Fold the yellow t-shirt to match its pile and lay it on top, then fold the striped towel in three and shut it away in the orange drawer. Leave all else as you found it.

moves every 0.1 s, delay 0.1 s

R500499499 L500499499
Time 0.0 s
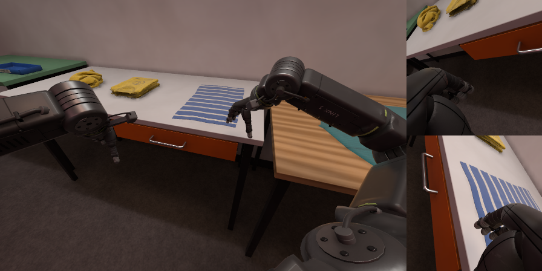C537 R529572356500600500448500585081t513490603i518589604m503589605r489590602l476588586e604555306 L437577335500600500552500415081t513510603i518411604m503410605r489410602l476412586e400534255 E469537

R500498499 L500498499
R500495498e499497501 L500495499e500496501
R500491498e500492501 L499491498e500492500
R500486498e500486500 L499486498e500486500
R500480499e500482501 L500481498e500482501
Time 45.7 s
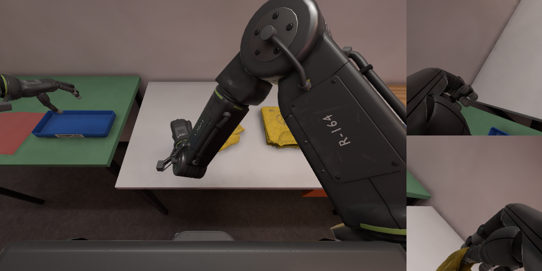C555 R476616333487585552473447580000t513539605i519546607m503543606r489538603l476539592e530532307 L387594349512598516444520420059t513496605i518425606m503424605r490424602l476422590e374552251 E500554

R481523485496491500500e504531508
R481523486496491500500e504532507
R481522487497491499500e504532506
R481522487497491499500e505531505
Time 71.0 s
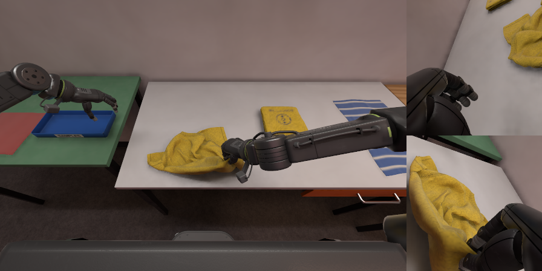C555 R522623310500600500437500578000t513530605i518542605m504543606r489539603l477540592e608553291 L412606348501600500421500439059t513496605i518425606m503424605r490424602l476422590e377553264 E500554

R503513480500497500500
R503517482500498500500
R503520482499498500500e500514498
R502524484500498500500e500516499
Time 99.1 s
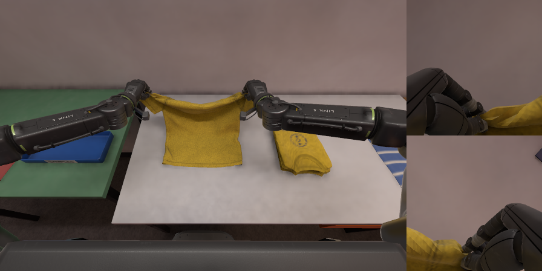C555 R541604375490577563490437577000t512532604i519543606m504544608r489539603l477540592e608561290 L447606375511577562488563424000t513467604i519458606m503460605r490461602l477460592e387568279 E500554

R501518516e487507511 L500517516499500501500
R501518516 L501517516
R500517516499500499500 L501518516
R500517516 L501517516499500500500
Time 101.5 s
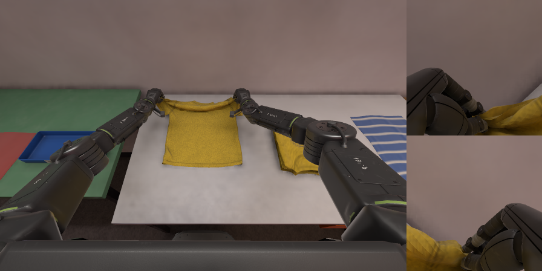C555 R541639407491579560489439579000t512532604i519543606m504544608r489539603l477540592e577583302 L447641408510580560487560421000t513467604i519458606m503460605r490461602l477460592e423592295 E500554

hold
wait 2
R500503498499500500500 L500502497
R500508497498500500500 L500507496499500501500
R499512496497500499500 L500511495498500501500
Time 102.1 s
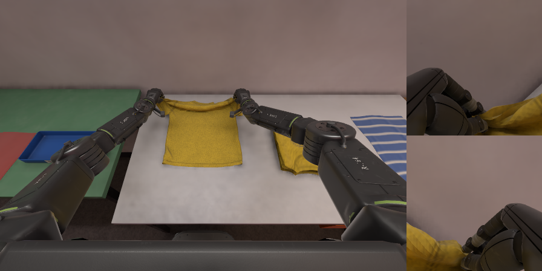C555 R541641407491580559489440579000t512532604i519543606m504544608r489539603l477540592e576584302 L447642408510580559487560421000t513467604i519458606m503460605r490461602l477460592e424593295 E500554

R500512494 L500512494497500501500
R500512493498500499500 L500512493497500500500
R500512492497500500500 L501512492497500500500
R499513492495500500500 L502512491496500501500
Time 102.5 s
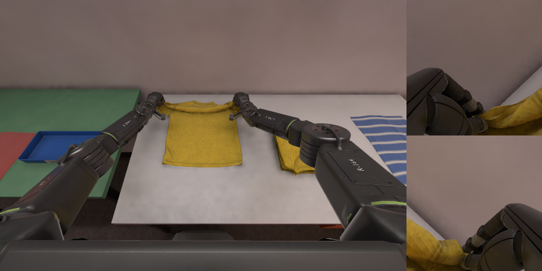C555 R541645405492582557489442581000t512532604i519543606m504544608r489539603l477540592e575586302 L447647406509582556487557419000t513467604i519458606m503460605r490461602l477460592e426595295 E500554

R499514491493500499500 L501512490494500501500
R499514490492500499500 L500512489492500502500
R499513489493500499500e496496503 L499512488492500501500
R500509492495500499500 L498509491494500501500
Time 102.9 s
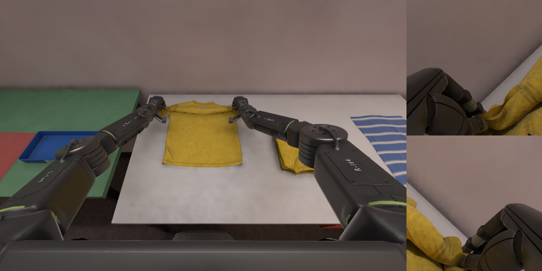C555 R541651402492586550488450586000t512532604i519543606m504544608r489539603l477540592e574585302 L447652403508586550486550415000t513467604i519458606m503460605r490461602l477460592e424592296 E500554

hold
hold
hold
R500499498
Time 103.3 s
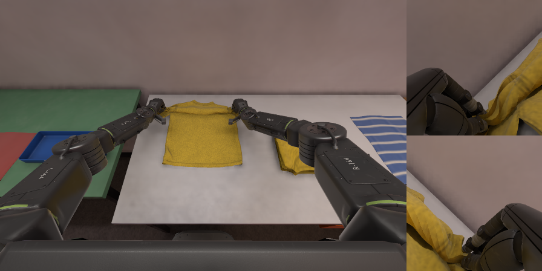C555 R541653401493588548488452587000t512532604i519543606m504544608r489539603l477540592e574585302 L447654402508588547486548413000t513467604i519458606m503460605r490461602l477460592e423591297 E500554

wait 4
L501498497
hold
hold
hold
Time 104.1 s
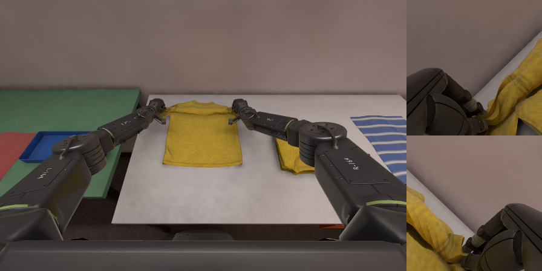C555 R541653401493588548488452587000t512532604i519543606m504544608r489539603l477540592e574585302 L447654401508588547486548413000t513467604i519458606m503460605r490461602l477460592e423591297 E500554

hold
Rt508543470i496473484 Lt507458471i495527483m502513492
Rt506532482i497483492m500491494r499506501l498506502 Lt504469482i497516491m501503496r499493501l499494501
Rt502504497i499506499m499512499r498521502l498520502 Lt501498498i499493500m500487501r499483501l497483502
Rt501481501i500521500m500519499r498527500l500526501 Lt500521501i500478500m500478501r499476500l499473500
Rt501475501i499524499m501522499r501522499l502519499 Lt500527501i499476499m500475500r500478499l501479499
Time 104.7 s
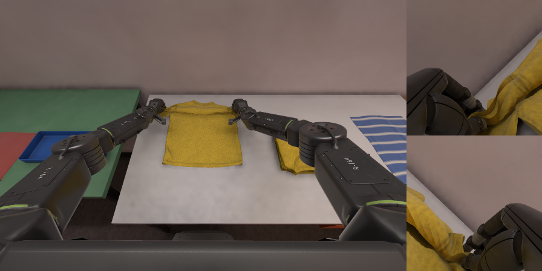C555 R541653401493588548488452587008t512531603i518550606m502554607r487556604l474557594e574585302 L447654401508588547486548413006t513468603i518450606m503448606r488447603l474445594e423591297 E500554

Rt501475500i499522498m501516498r502511498l502511499 Lt500526501i499479499m501481499r501486499
Rt500486499i499509499m501508499r502505499l501507498 Lt500512499i499491499m500492499r501492499l502493499
Rt500490499i500501500m500502499l501505499 L500499498t500509500i500498500m500498500
Rt500492500 Lt500508500i500501500
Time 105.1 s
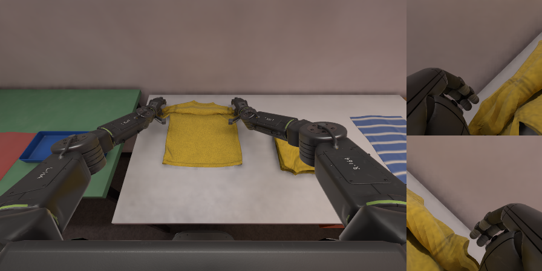C555 R541652401493588548488452587045t513512604i517569605m503569605r489568602l477569592e574585303 L447653402508588547486548413043t513486604i517431605m503431605r489432602l477431592e423590297 E500554

Rt500492500 Lt500508500
hold
Lt500508500
hold
Rt500493501
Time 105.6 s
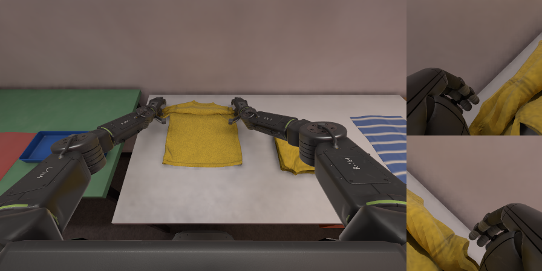C555 R541652401493588548488452587045t513511604i518568605m503568605r489569602l477570592e574584303 L447653402508588547486548413044t513488604i518431605m503431605r489431602l477430592e423590297 E500554

Lt500508501
hold
Lt500508501
hold
Rt500492500 Lt500509500
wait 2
R500489499498500500500 L501487499499500500500
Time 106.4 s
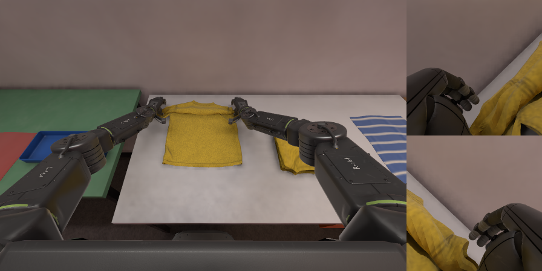C555 R541652401493588548488452587045t513511604i518568605m503568605r489569602l477570592e574584303 L447653402508588547486548413045t513489605i518431605m503431605r489431602l477430592e423590298 E500554

R501476499497500500500 L501474499497500501500t500509500
R502467498495500500500 L499465498495500501500
R503466496495500499500t500502500 L497465495494500501500t500496500e484451514
R504468495494500499500t500506500 L496468494494500501500t500493500e490454512
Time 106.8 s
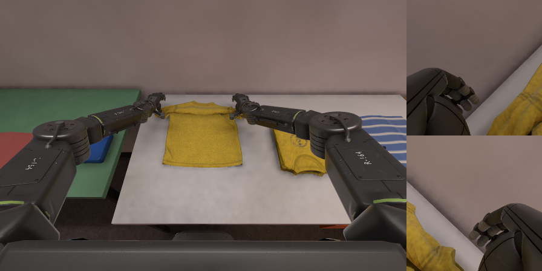C555 R541643400493590544488456589052t513504604i518568605m503568605r489569602l477570592e579574304 L447643401507590544485544411052t513496605i518432605m503432605r489431602l477430592e416577300 E500554

R505471494494499499500 L496471494494501501500e495458511
R506475490493497499500t500504500 L496475490493503502500
R507478483492494498500t500502500 L496477484491505503500
R509480472491492498500 L496478472490507503500
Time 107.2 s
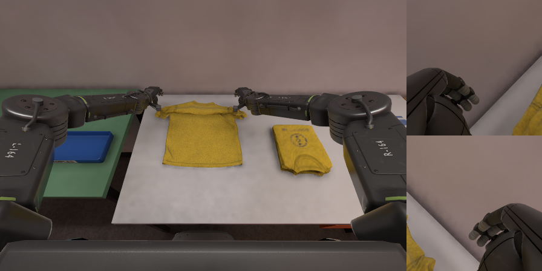C555 R543634397494593536484463592046t513510604i518568605m503568605r489569602l477570592e584562306 L446634398506593536482537409046t513490605i518432605m503432605r489431602l477430592e413561303 E500554

R511480461490492497500e527463490 L495479462490508503500
R512481450490492497500e535469483 L495481450490508503500
R511482444490492497500e539476476 L494483443490508503500e473461480
R509485440490491498500e539484472 L495486438489508503500e470469475
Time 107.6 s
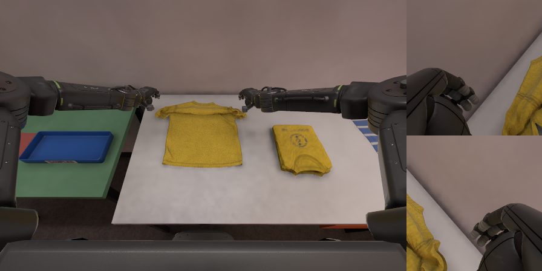C555 R547628382494597525475474593045t513510604i518568605m503568605r489569602l477570592e597551300 L444628383506597525472526407046t513490605i518432605m503432605r489431602l477430592e404546298 E500554

R508488439489491498500e537490470 L496488436489509503500e470475472
R506491440489491498500e532492470 L498491438489509502500e474478473
R504494442490491498500e528496472 L499493441490509502500e478483475
R501498445492491498500e523498475 L501498445492509502500e480490476
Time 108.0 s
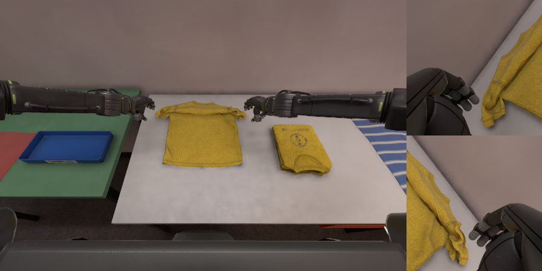C555 R550624361495599513465486592045t513510604i518568605m503568605r489569602l477570592e610548289 L443624361505599513463514408046t513490605i518432605m503432605r489431602l477430592e393539288 E500554

R500501448494492498500e519501478 L503500448494509502500e480499476
R499504449495492498500e517506476 L506504450495509502500e479509476
R499507450495492498500e518509478 L508507450495508502500e480516476
R499509450495491498500 L511510450495508502500e481521477
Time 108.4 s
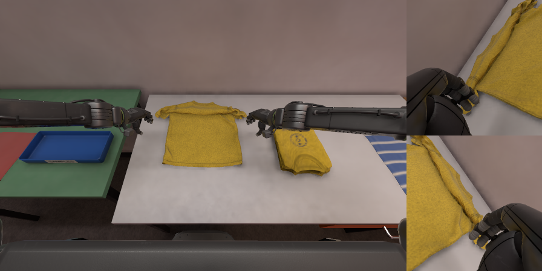C555 R550625343497600507455492589045t513510604i518568605m503568605r489569602l477570592e617550280 L444625343503600506453507412046t513490605i518432605m503432605r489431602l477430592e385541278 E500554

R499512450496491498500 L513512450496509502500e483527477
R499515450496491498500e513512478 L514515450496509502500e485530479
R499517452496492498500e511515478 L513516452496508502500e489529480
R500512467 L509511467e493519487
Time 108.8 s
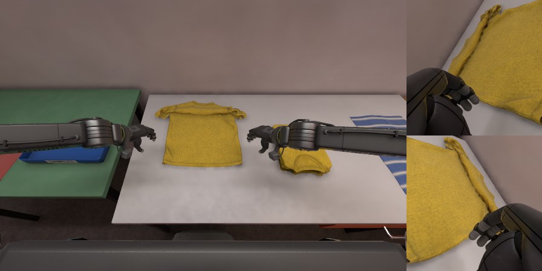C555 R550630326499600502446498584045t513510604i518568605m503568605r489569602l477570592e622554272 L449630326500600501444501417046t513490605i518432605m503432605r489431602l477430592e379551270 E500554

R500506483 L505505483499503501500
hold
hold
hold
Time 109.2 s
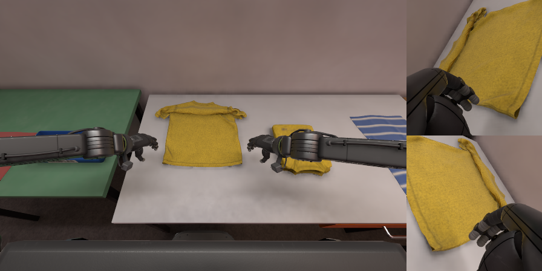C555 R550631322499600501444499583045t513510604i518568605m503568605r489569602l477570592e623555270 L450631322500600501442500418046t513490605i518432605m503432605r489431602l477430592e379553269 E500554

hold
hold
L499500499
L499501500
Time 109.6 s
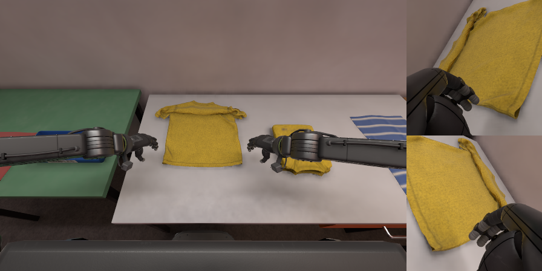C555 R550631322499600500444499583045t513510604i518568605m503568605r489569602l477570592e623555270 L450631322500600501442500418046t513490605i518432605m503432605r489431602l477430592e379553269 E500554

hold
hold
hold
R496503502500493500500 L505503502500506500500
R491507505500487500500 L510506505500512500500e506503512
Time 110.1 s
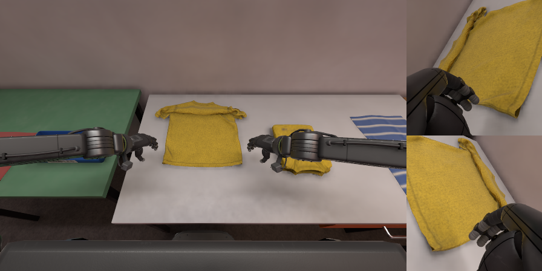C555 R550631322499600500444499583045t513510604i518568605m503568605r489569602l477570592e623555270 L450632322500600500442500418046t513490605i518432605m503432605r489431602l477430592e379553269 E500554

R488510508500482500500 L513509507500517500500e508504516
R487511509500482500500e489500520 L512511508500519500500e510505517
R487511508501481500500e489502519 L511511507500519500500e511502518
R487510506501482500500e488503519 L511511506500519499500e512503518
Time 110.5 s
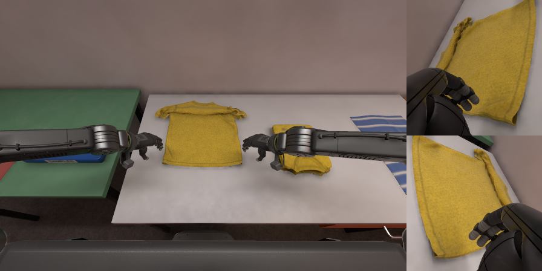C555 R546635324499600500428500570045t513510604i518568605m503568605r489569602l477570592e619554277 L454635325499600500427500432046t513490605i517432605m503432605r489431602l477430592e382554275 E500554

R489511505501481500500e487502519 L510511505500518499500e512503518
R490512505500482500500e486499520 L510512505500518500500e512503518
R491513505500482500500e485498520 L508512505501518500500e513504518
R492512505500482500500e486501518 L507513504501519500500e511508514
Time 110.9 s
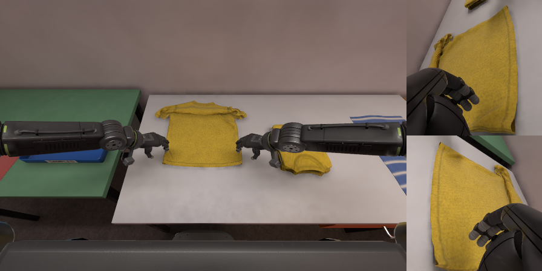C555 R542640327500600500414500552045t513510604i518568605m503568605r489569602l477570592e614555284 L457639327500600500413500450046t513490605i517432605m503432605r489431602l477430592e386555281 E500554

R494512504501482500500e489508513 L506513503500519500500e510513511
R495513502501481500500e492518507 L505513502500519500500
R496513501501481500500 L505513501500518500500
R497514500500482500500 L503513500501517500500
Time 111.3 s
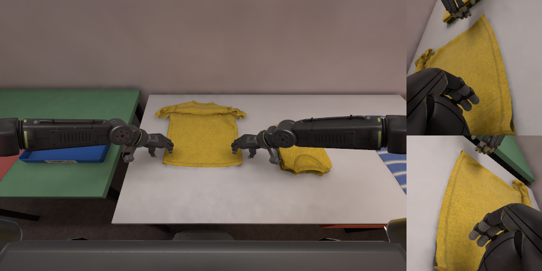C555 R539645328500600500405500531045t513510604i518568605m503568605r489569602l477570592e611559287 L459645328500600500404500471046t513490605i517432605m503432605r489431602l477430592e390560285 E500554

R499514499500488501500 L502514499501512499500
R499514498 L500514499
R499514498 L500515499500502500500
R499515498 L500515499
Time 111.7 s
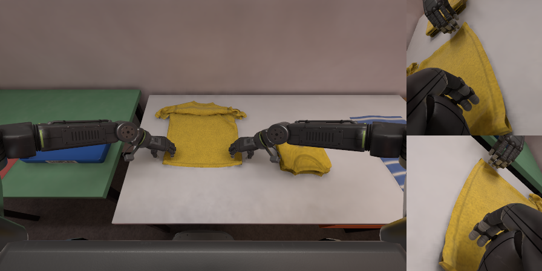C555 R539650328499600500402499518045t513510604i518568605m503568605r489569602l477570592e609565287 L460650328500600500401500484046t513490605i517432605m503432605r489431602l477430592e391566285 E500554

R500516499 L500516499
R500516500 L500516499
R500510500 L500511499
R500505499
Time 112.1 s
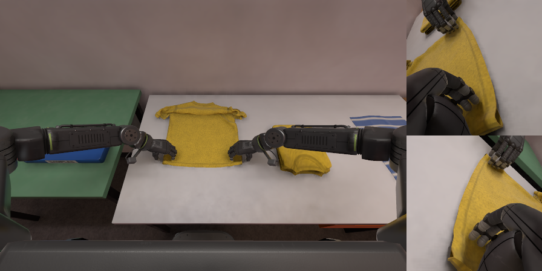C555 R539656328499600500402499518045t513510604i518568605m503568605r489569602l477570592e608569288 L460656328500600500401500485046t513490605i517432605m503432605r489431602l477430592e393569286 E500554

hold
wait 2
Rm501500501
Rt500503500i500497500m501498501r500497500l500498500 Lt500498500i500503501m500503501r500503500l500501500
R499500499t500505500i500495500m500495500r500495500l500496500 L501500499t500495500i500505500m500505500r500505500l500504500
